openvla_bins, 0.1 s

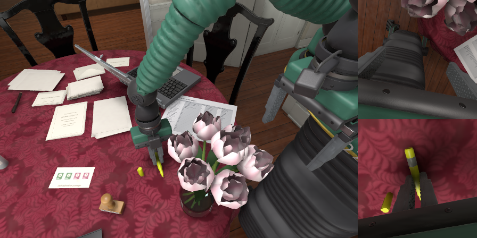R -70 132 650, 7 76 65, 94 -26 21, 11. L 216 37 386, 3 66 75, -40 -68 62, 110. Camera 590, -2 -66 -75

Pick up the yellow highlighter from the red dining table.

129 123 125 125 130 129 13 128 128 128 128 128 128 255
